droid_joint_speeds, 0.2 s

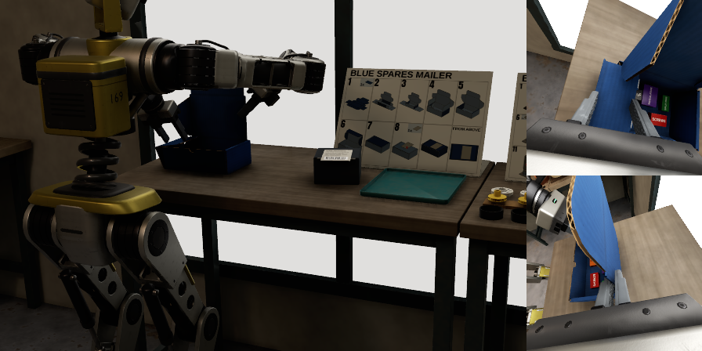R joints 79 35 -81 71 122 -70 -62, 532 -85 154, -7 71 -71, 100 1 -9, 5. L joints 92 42 -112 121 46 -60 96, 457 109 86, 53 -16 -83, -3 -99 17, 56. Torso joints 377. Base. Camera -1333 -1031 541, 87 41 -27, 42 -91 -3

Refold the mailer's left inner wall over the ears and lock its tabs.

[0.00, 0.00, 0.00, 0.00, 0.00, 0.00, 0.00, 1.00, 0.00, -0.01, 0.00, 0.01, -0.03, -0.03, 0.02, 0.51, 0.000, 0.000, 0.000, 0.00]
